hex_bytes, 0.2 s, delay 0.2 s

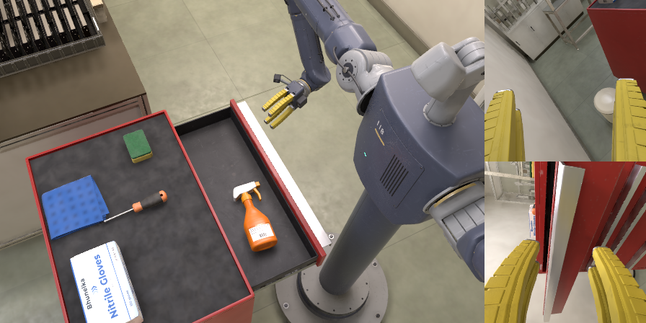R 103 1178 908, -73 19 -65, 14 98 13, 65. L 421 890 -56, -92 39 -10, 9 43 90, 110. Camera 2095, 1 85 53, 100 -1 0

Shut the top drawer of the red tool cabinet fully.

8467C98F08007FF8006A37FF8007FE801800800002
